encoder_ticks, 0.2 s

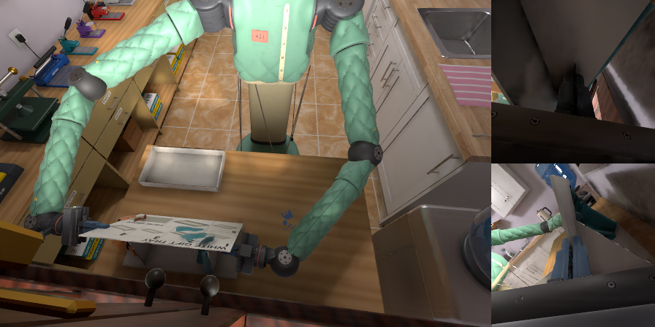R joints 71 55 -87 58 -2 87 -77, 883 -472 196, 0 100 0, 86 0 -50, 3. L joints 52 18 -55 69 133 -57 -85, 890 -123 132, -10 -99 -5, 99 -10 0, 2. Torso joints 724. Base. Camera 1025 19 868, -52 -10 -85, -11 99 -5
2858,2677,1061,2712,2027,3036,1177,3,2636,2250,1417,2836,3566,1394,1083,2,724,0,0,2048

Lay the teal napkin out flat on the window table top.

2859,2677,1060,2711,2024,3036,1180,0,2637,2252,1418,2836,3566,1393,1084,0,724,0,0,2048
